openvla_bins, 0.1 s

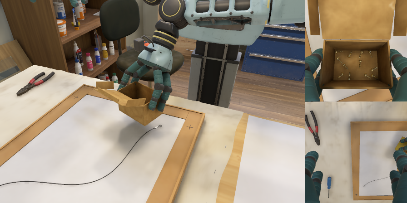R -240 -263 586, 0 82 57, 92 22 -32, 112, tips 19 -66 131, 19 66 131, -19 66 131, -19 -66 131. L -29 -13 588, -38 92 13, -73 -38 56, 94, tips 19 56 133, 19 -55 133, -19 -56 133, -19 56 133. Camera 437, 0 -82 -57

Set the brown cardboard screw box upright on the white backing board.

128 128 128 128 128 128 255 128 128 128 128 128 128 128 128 128 128 128 128 114 135 117 127 134 133 182 128 128 128 128 128 128 128 128 128 128 128 128
